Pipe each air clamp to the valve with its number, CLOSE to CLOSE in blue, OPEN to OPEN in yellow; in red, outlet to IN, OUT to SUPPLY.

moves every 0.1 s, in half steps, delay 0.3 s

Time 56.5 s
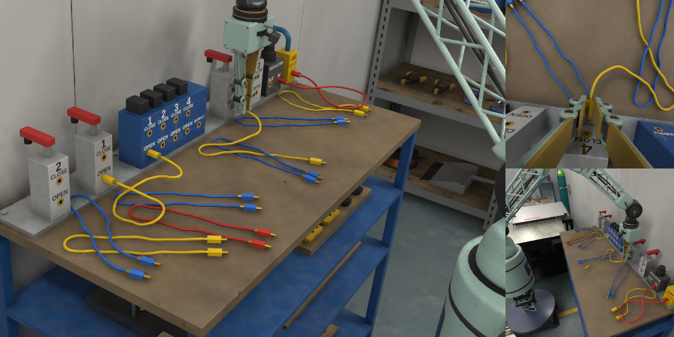C529 R511692685501600499447500415015e566539608

R479502516
R485502511
hold
hold
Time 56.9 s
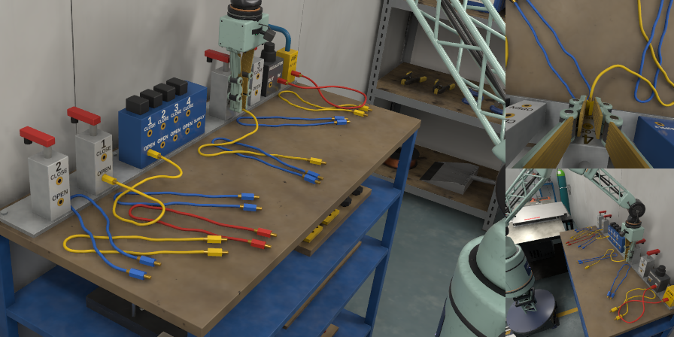C529 R508692687502600498448500415015e564542609

R494500504
R502500498
R504500498
hold
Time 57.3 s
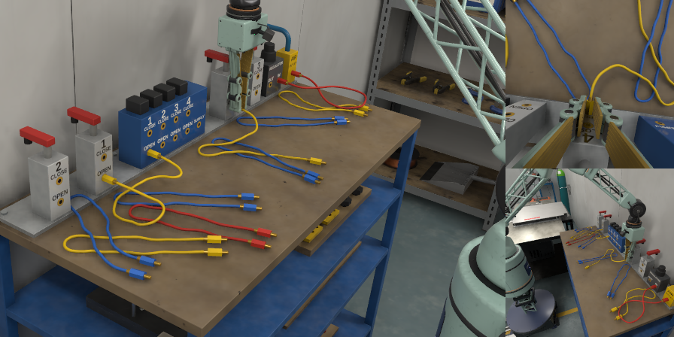C529 R508692687502600498448500415015e563542609

R502498498498500500500
hold
R502500498500500500510
R502498498500500500509
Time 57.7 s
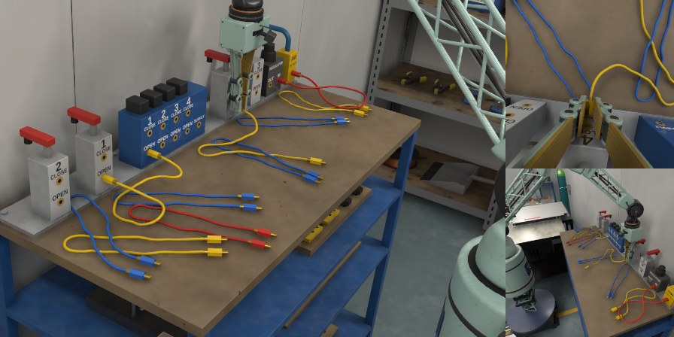C529 R508692687500600500448500415015e564540608

hold
R500498500
hold
R500494500
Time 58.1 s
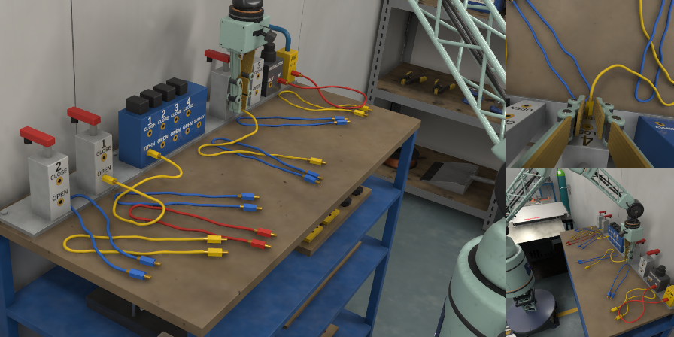C529 R508692687500600500448500415026e565540608

R504484498
R513466493500502500500
R525452484500508500500
R540440471500518500500
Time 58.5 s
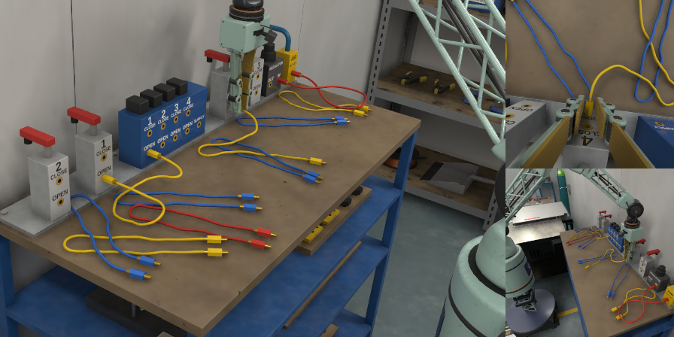C529 R509692687500600500448500415025e565539608

R549438460498530498500
R552450450498548498500
R549468442498564498525
R543486436498576498500
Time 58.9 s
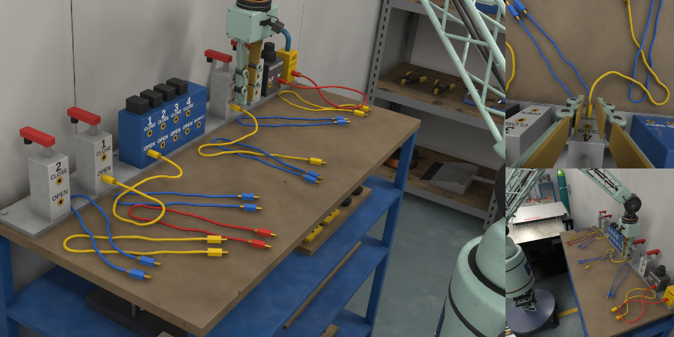C529 R513683684499600501442500418025e570531603

R535498439496582498500
R531504441496582498500
R532504443496582498500
R531502441496582498500
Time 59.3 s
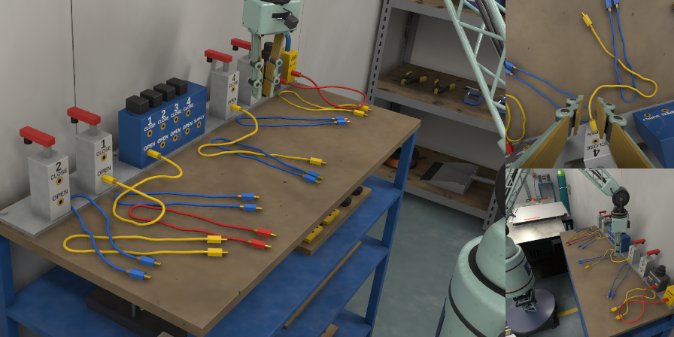C529 R524675672499600502413500450030e578519594

R531504441496582498500
R531504441498582498500
R532504443498582498500
R532504443498582500500
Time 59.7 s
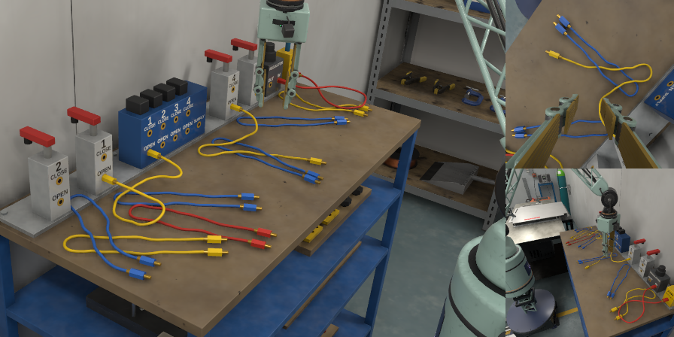C529 R531676660499600501400499509050e582512587

R532504443498582500500
R533502441496582498500
R534504443496582498500
R534506443498582498500
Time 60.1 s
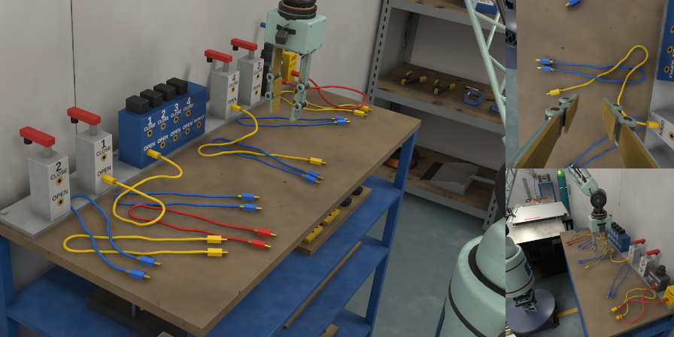C529 R538677648499600501423499564050e585507581

R532508443498580500500
R530516445498580500500
R532528445496580498500
R528540448496576498500
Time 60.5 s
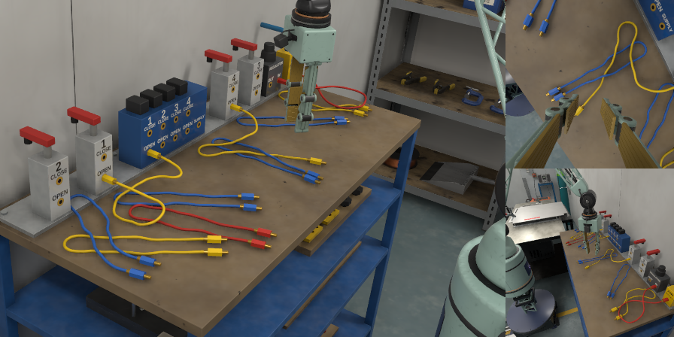C529 R545678636499600501474499596050e589502574

R525546456498566498500
R519544466498552500500
R512532477498534500500
R507518487498520500500
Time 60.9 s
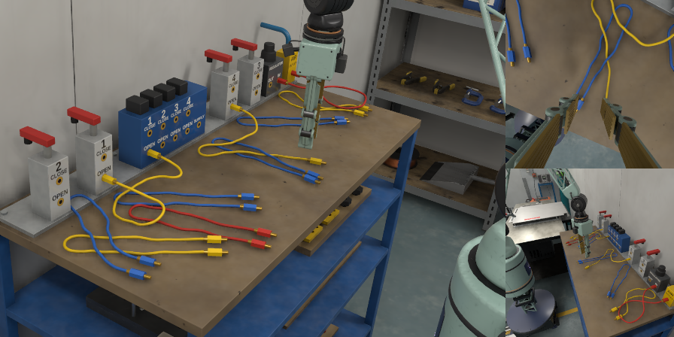C529 R551683625500600501531499595050e590500572

R502506494
R500502500
hold
hold
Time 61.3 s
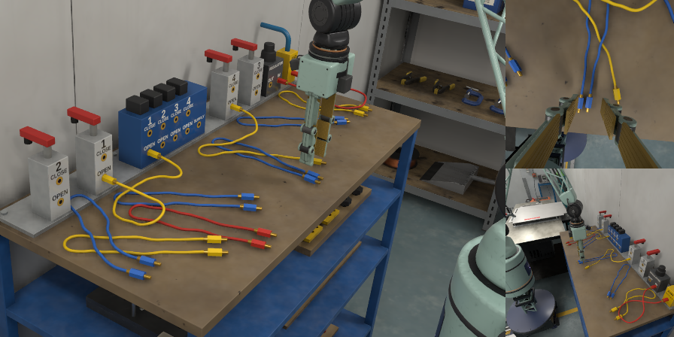C529 R554690619499600500557500582050e588502574

R502508504500500500480
R504516506
R507526507
R507528509
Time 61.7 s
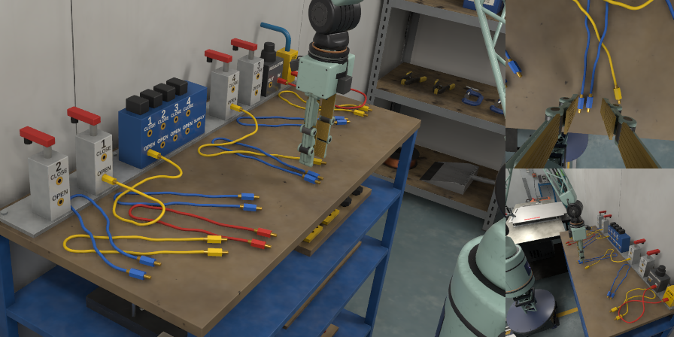C529 R554691619500600500557500582050e588502574

R505526508
R502520504
R500516498
R498514496
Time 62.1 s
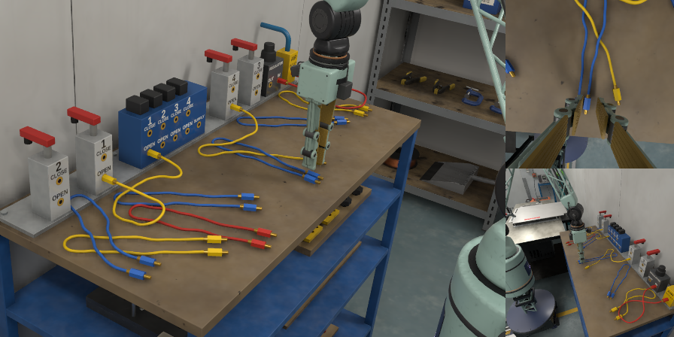C529 R555695621500600500557500582030e586505578

R495510492
R493508491
R493510491
R496510494
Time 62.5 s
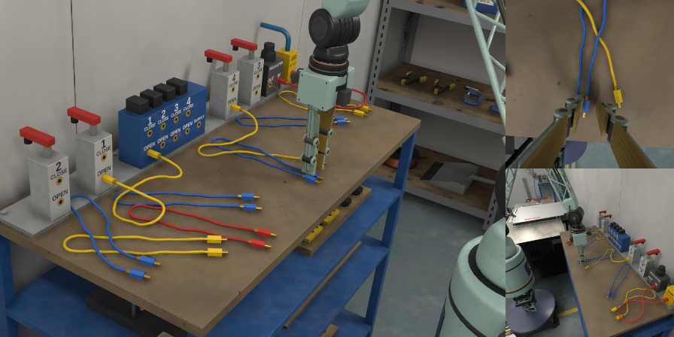C529 R555699621500600500557500582029e584507581

hold
R500506500
hold
hold
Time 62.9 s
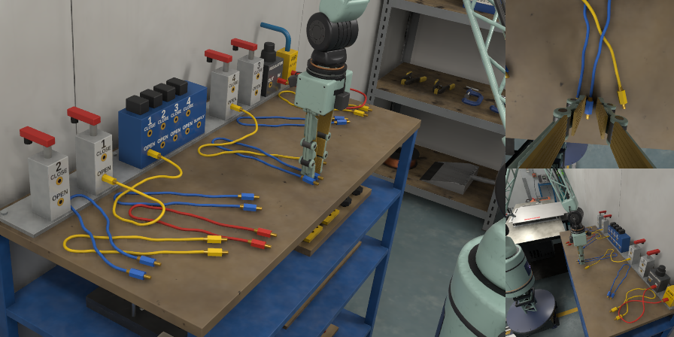C529 R554700619500600500557500582029e583508581

hold
hold
R498500500500500500470
R496500500
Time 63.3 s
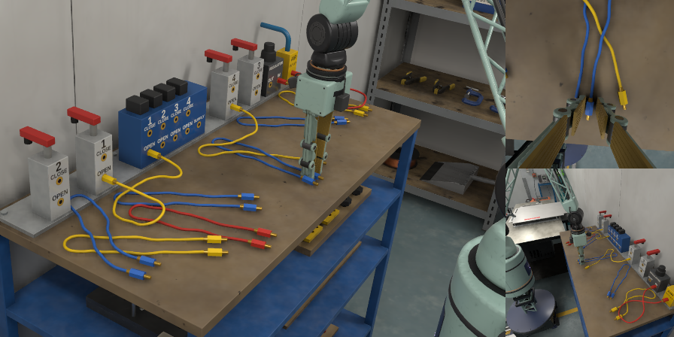C529 R554701619499600500557500582029e583508582

hold
hold
hold
hold
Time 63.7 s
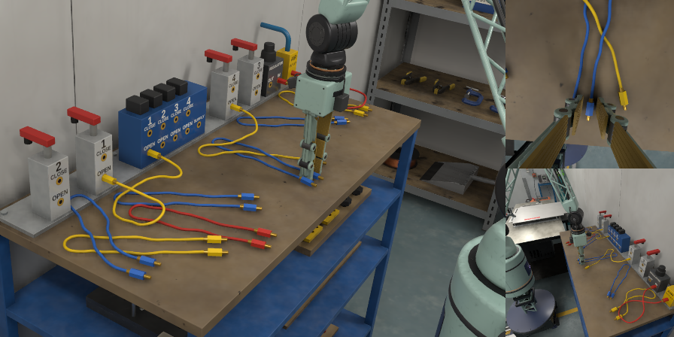C529 R554701619499600500557500582027e582508582

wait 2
R500494502500498500500
R500484502500494500500
R496468506500482500500
R491452515500466500500
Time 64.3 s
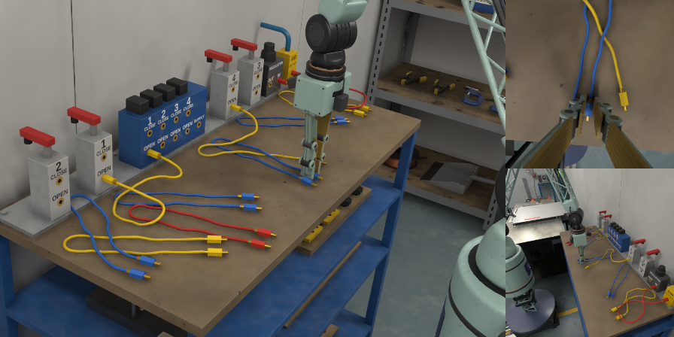C529 R554701619499600500557500582015e582509582

R484434529500444498500
R479424540500428498500
R477422544500420500500
R476428546500418500500
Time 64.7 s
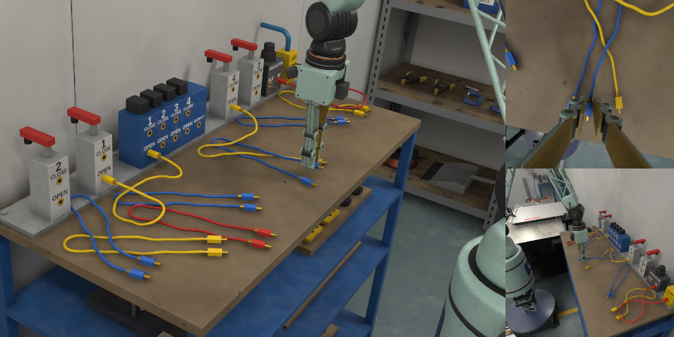C529 R553693622499600500541500591015e585505578

R476434546500418500500
R474444548500420500500
R472452552500420500500
R470466555500418500500
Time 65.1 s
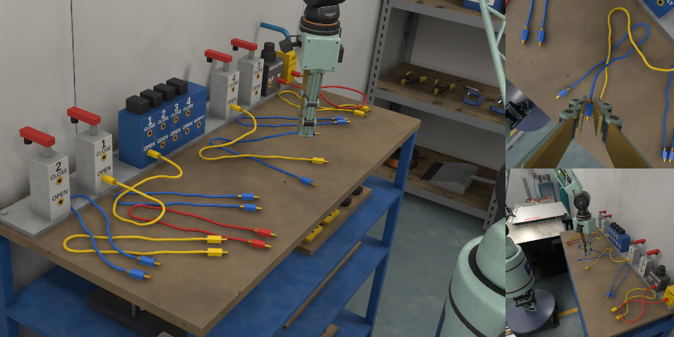C529 R548677631500600500484500599015e590500572

R470482557500418500500
R469494561500420502500
R467500563502420502500
R467504563502420502500
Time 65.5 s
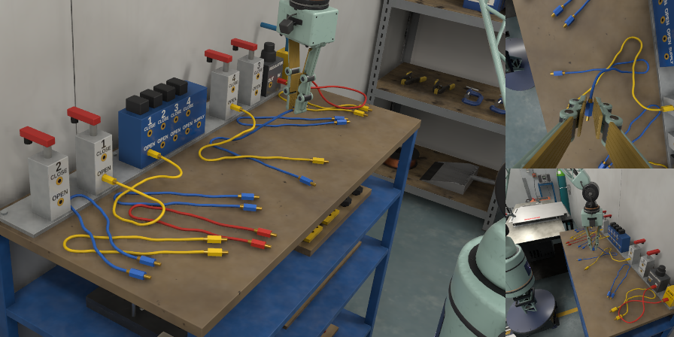C529 R542668641501600499431501572015e591500573

R467506563502418502500
R467506563502418502500
R465504563502420502500
R467504561502420502500
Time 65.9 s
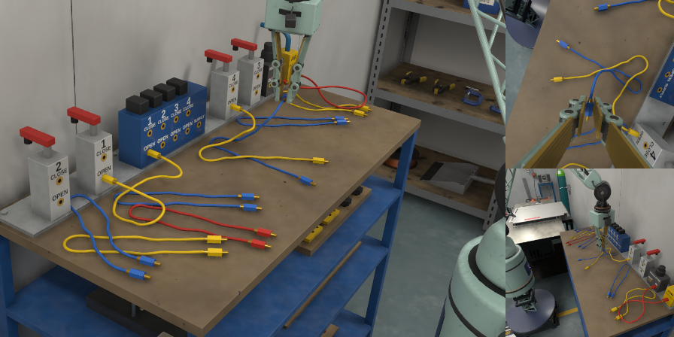C529 R535668654501600499402501521015e586506580

R467506563502418504500
R463512563502418504500
R457518566504420502500
R454530558504434502500
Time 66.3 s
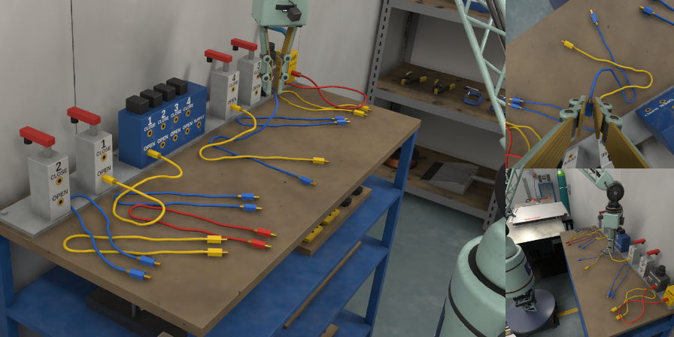C529 R528668667501600498407500462015e581513589

R458538546502452502500
R465538533504472504500
R474534520504486504500
R485522509504494502500
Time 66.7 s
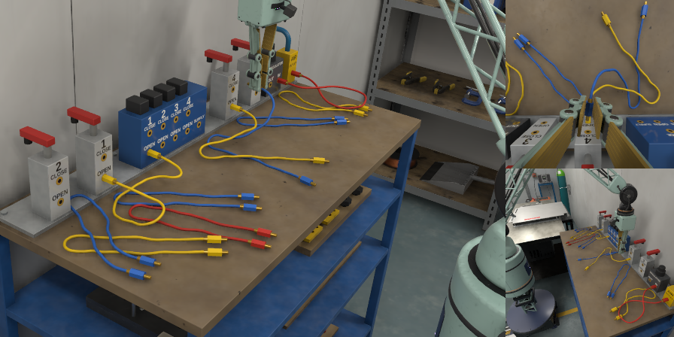C529 R519673680501600498439499421015e575523598

R492512503
R498504500
hold
hold
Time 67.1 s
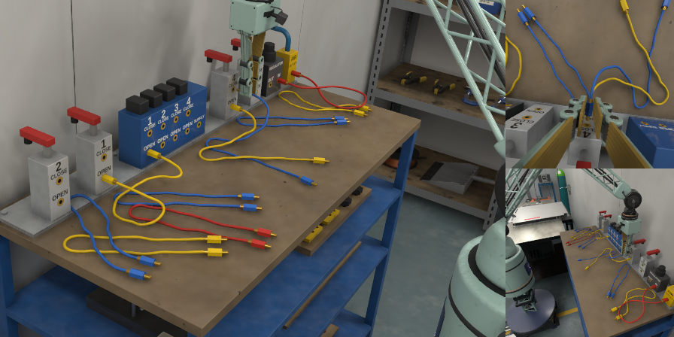C529 R514679684501600500448500415015e571530602

hold
hold
R494502502
R488502505
R487502507
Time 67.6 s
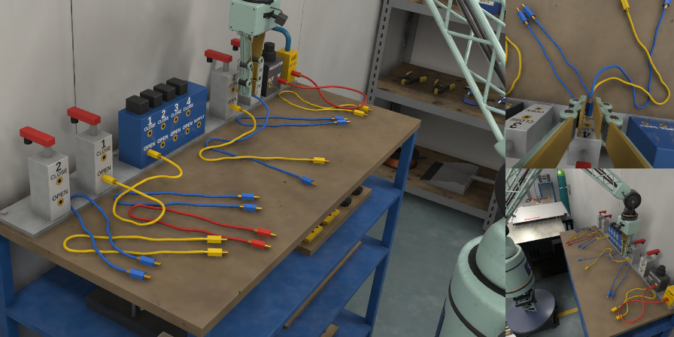C529 R514679684500600500448500415015e570530602

R487500507
R487500509
R487500509
hold
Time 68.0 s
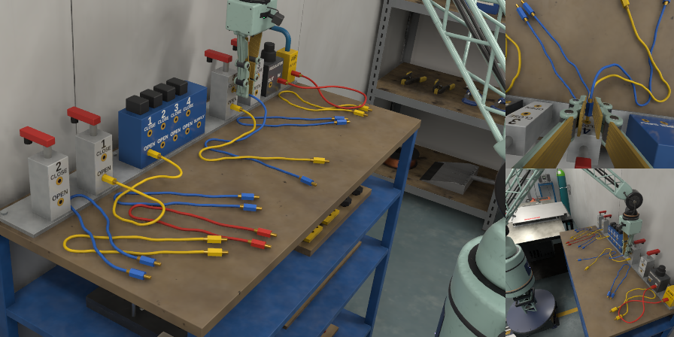C529 R512680685501600500447500415015e569532603

R492502505
hold
hold
R492502505
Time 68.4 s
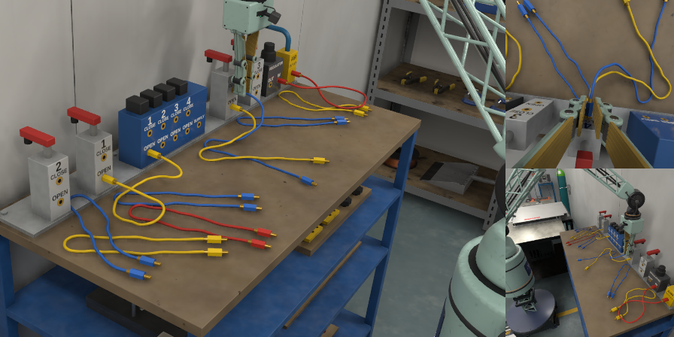C529 R510679686501600500447500415015e568533604

R487502509
R481502512
R479502514
R483502511
hold
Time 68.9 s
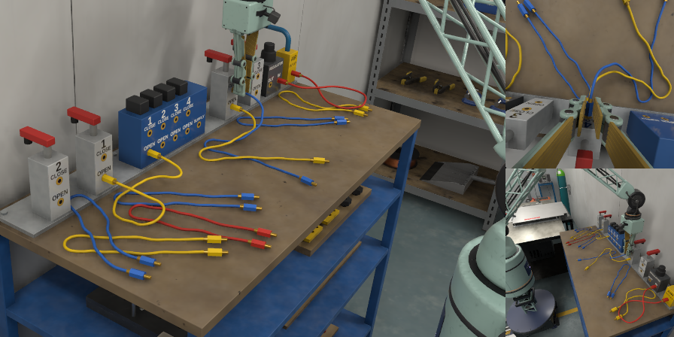C529 R510679686501600499447500415015e567534604

hold
R494502502
R502502498502500504500
R504502496
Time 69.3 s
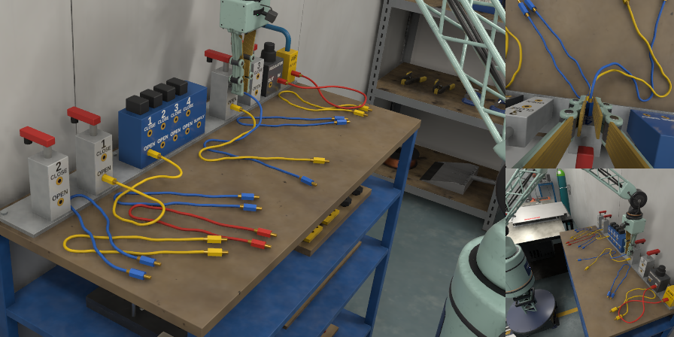C529 R509679687502600499448500415015e566536605

hold
hold
R502500498498500500510
R502500498498500500509
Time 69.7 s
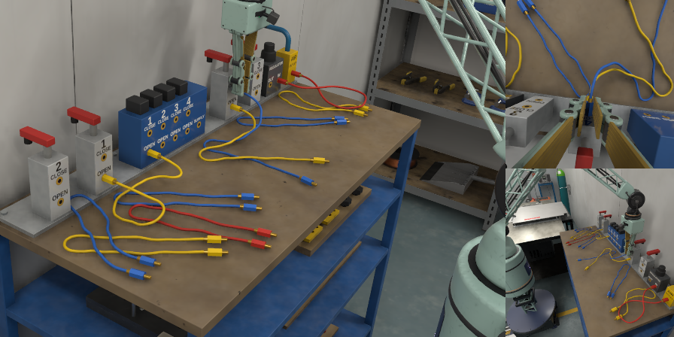C529 R509680687500600501447501415015e568533604

hold
hold
hold
R502494498
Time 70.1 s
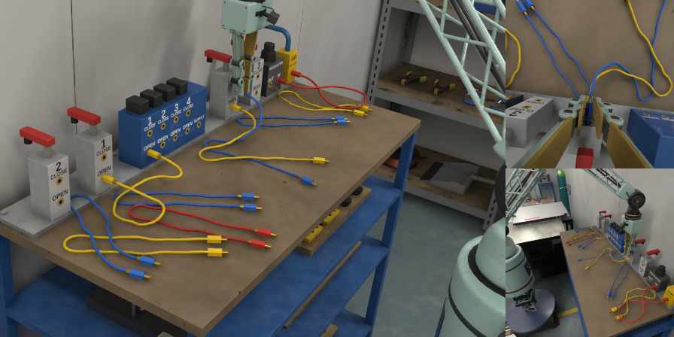C529 R509680686500600500447500415023e568534604

R504484496
R515468489500502500500
R531456481500508500500
R548452468500522500500
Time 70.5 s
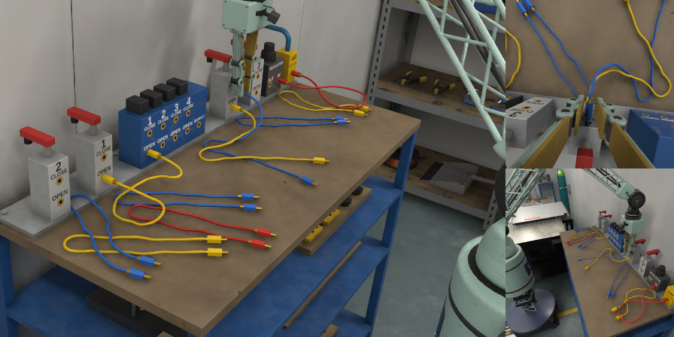C529 R509679686500600500447500415025e568534604

R557458455500538500525
R560476447500558500500
R562492443498574498500
R556508443496582498500
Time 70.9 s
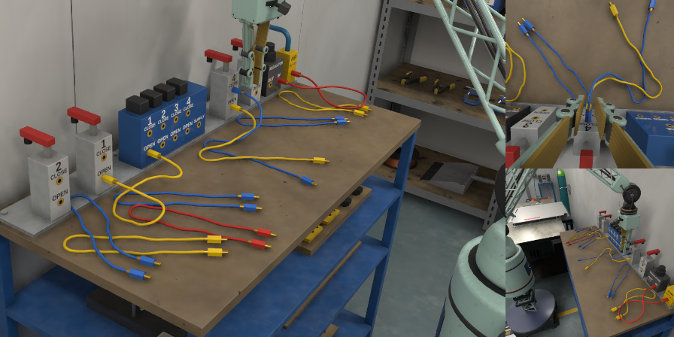C529 R517670681499600500438500421025e573526599

R548514448496584498500
R546516448496586498500
R546516450498584498500
R546518448498584498500
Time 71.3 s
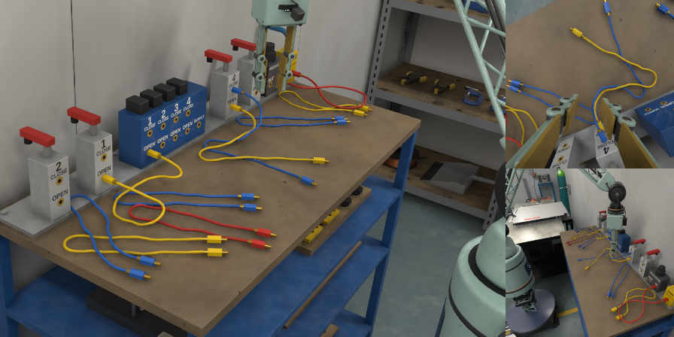C529 R529669670499600501407499464050e582515591

R544518448498584498500
R546518448496584498500
R546516450496584498500
R546518450498584498500
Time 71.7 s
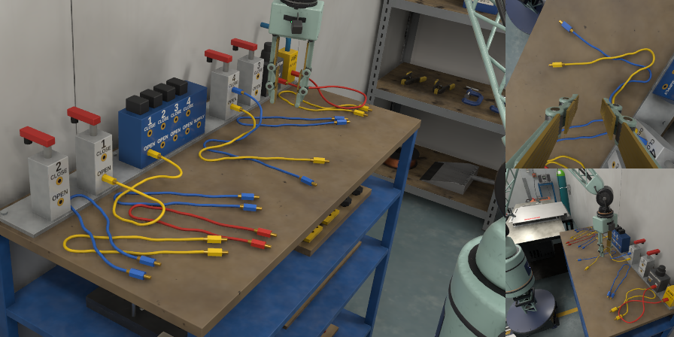C529 R539673659499600501403499526050e586509586

R546528448498584498500
R546538448498584498500
R542546454498580498500
R535550461498568498500
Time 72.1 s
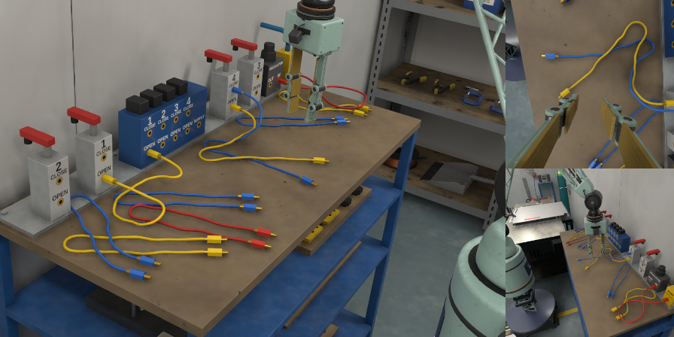C529 R549677649499600501437499577050e591505582

R526546470498552500500
R518534478498534500500
R511518487500520498500
R504508496
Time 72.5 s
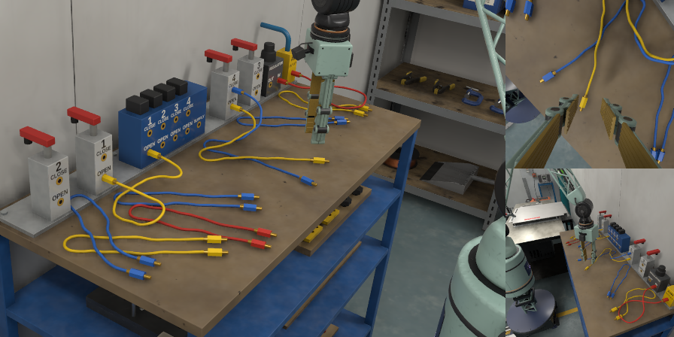C529 R557687640500600501486499599050e592505582

hold
hold
R500508500498500500479
R500518502
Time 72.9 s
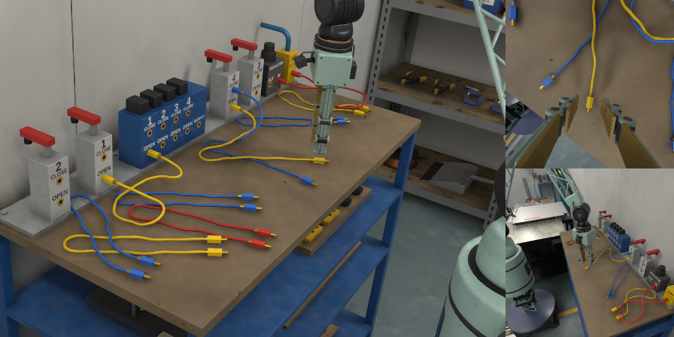C529 R559691637500600501499499600050e591506583

R500532504
R500538502
R500536500
R500528500
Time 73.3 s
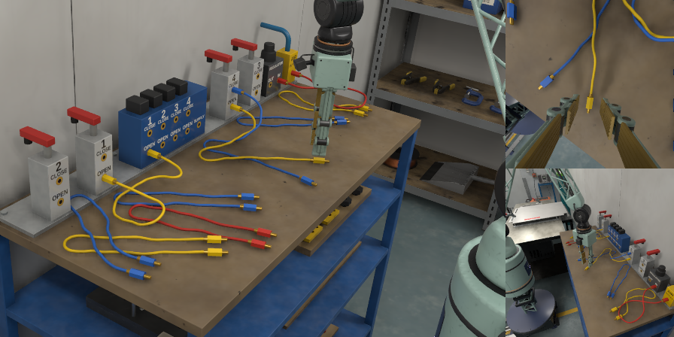C529 R559693638500600500499500600041e591507585

R500518500
R500512500
hold
hold
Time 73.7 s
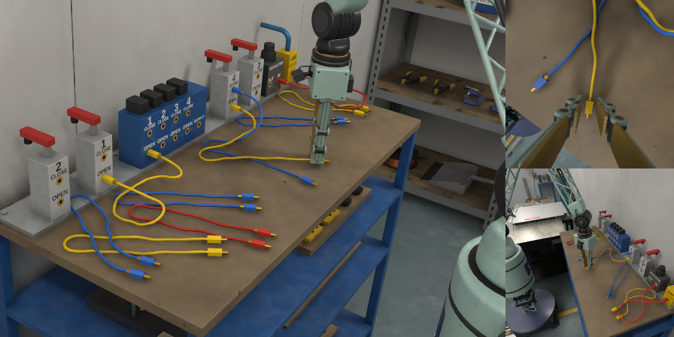C529 R559700638500600500499500600029e588511590

hold
R500500500500500500472
hold
hold
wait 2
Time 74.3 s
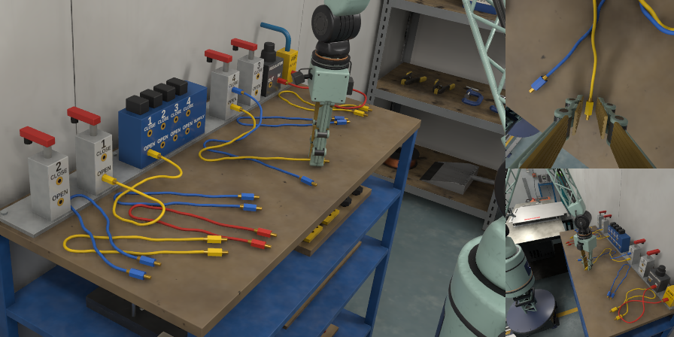C529 R559701638500600500499500600029e587512591

hold
hold
hold
R500494500
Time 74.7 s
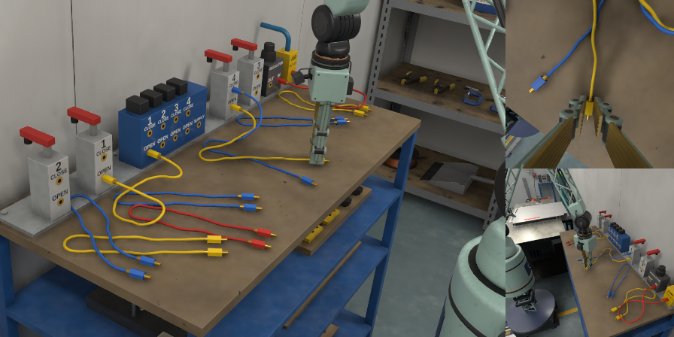C529 R559701638500600500499500600015e587512591

R498486500500496500500
R492468499500484500500
R482452499500468500500
R466430499500448500500
R452416500500432500500
R440406501500418500500
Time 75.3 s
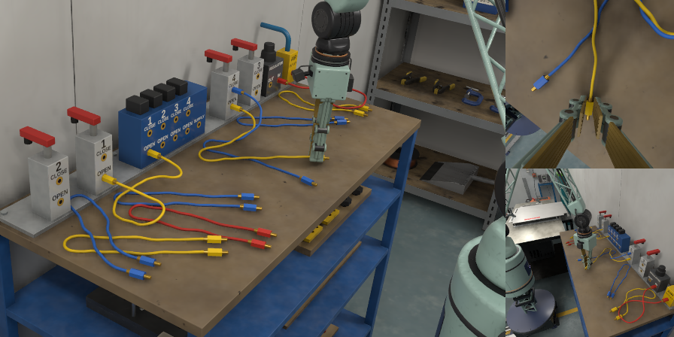C529 R558698638500600500494500600015e588510589

R432408499498410500500
R426424500498406500500
R420440500498404500500
R412464501498404500500
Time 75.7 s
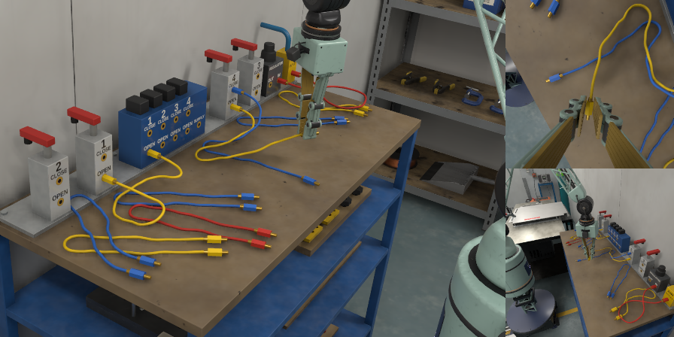C529 R549681637500600501449499586015e590503577

R408484501498406500500
R404500502498406502500
R404506500498404504500
R404508500498404504500
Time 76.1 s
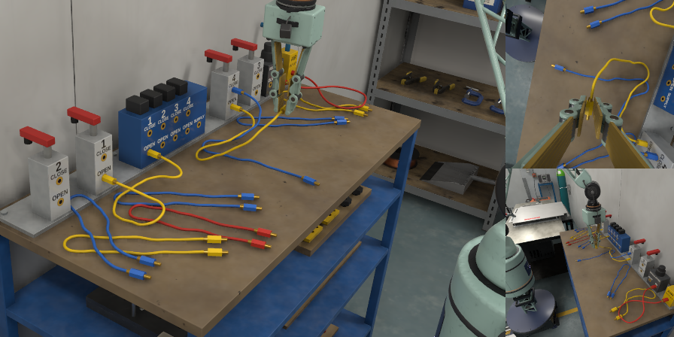C529 R533668637501600500406501534015e585501571

R402508500500406504500
R406514500500412504500
R414522503500422504500
R428538506500440504500
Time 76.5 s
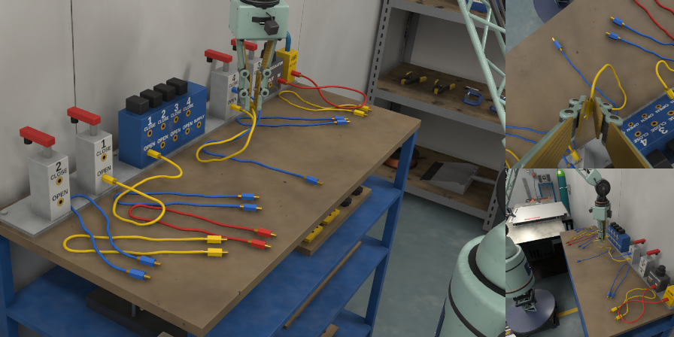C529 R513668637501600499406501465015e574507572

R445556510500460504500
R461568511500478504500
R471576514
R481568512
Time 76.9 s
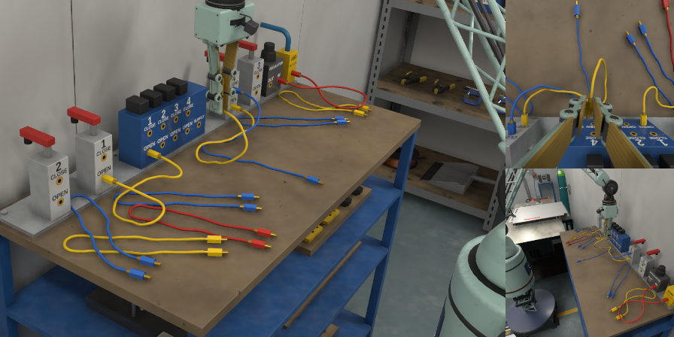C529 R495672637502600499440501420015e562515575

R487556511502502504500
R493536507
R496520504
R498508502
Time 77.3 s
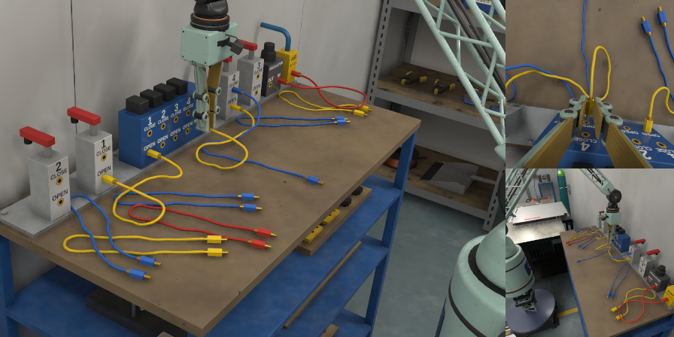C529 R488687639502600499448500414015e553525581

hold
R500502500
hold
hold
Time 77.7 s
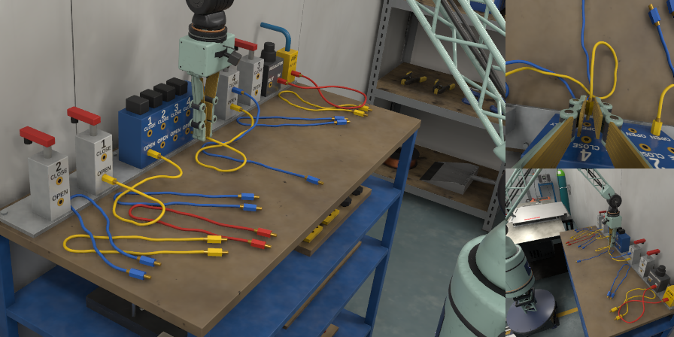C529 R487692640500600500448500415015e551528582

hold
R494498502
R490498505
R487498507
R487500509
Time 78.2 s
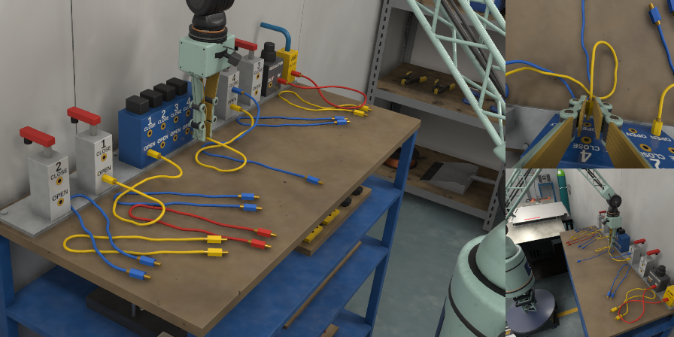C529 R487692640500600500448500415015e551528582

R485500509
R481502512
R475500516
R475500516
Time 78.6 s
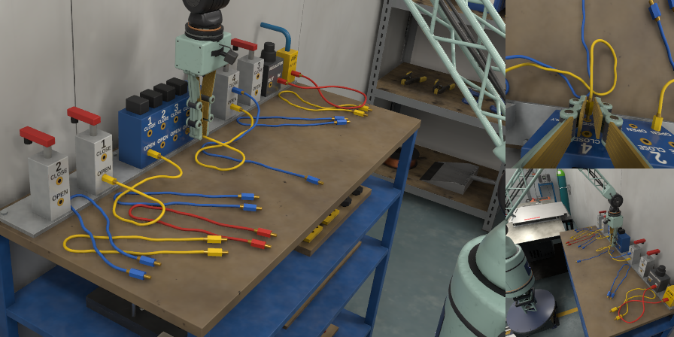C529 R484692642500600500448500415015e550529583

R477500514
hold
R487500509
hold
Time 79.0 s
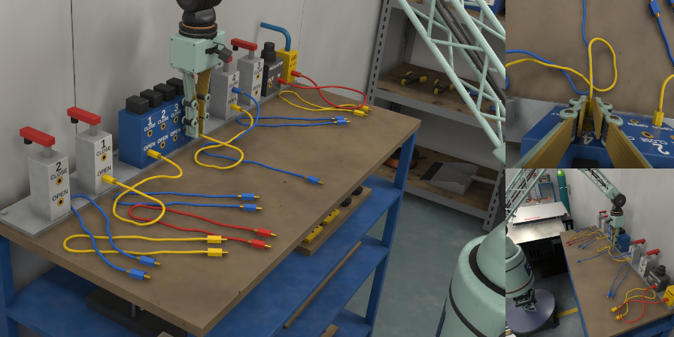C529 R481692643503600498448500415016e548533585

hold
R494498504
R502498498
R504498498
